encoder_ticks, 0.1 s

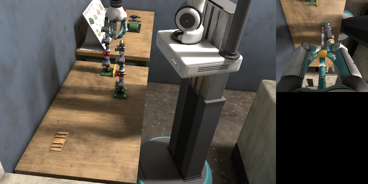R joints 33 -1 136 0 45 -139, 352 -192 384, 1 0 -100, -27 96 -1, 24, tips 0 -19 146, 19 -5 146, 12 17 146, -11 17 147, -19 -6 147. Torso joints 852. Base. Camera 618 1004 937, -26 -76 -60, -96 28 6
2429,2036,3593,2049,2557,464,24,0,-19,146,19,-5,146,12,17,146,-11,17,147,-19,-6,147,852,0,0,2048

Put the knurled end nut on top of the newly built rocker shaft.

2460,2007,3627,2051,2558,250,10,1,-7,140,7,-1,139,3,7,139,-1,2,137,-3,-2,138,852,0,0,2048
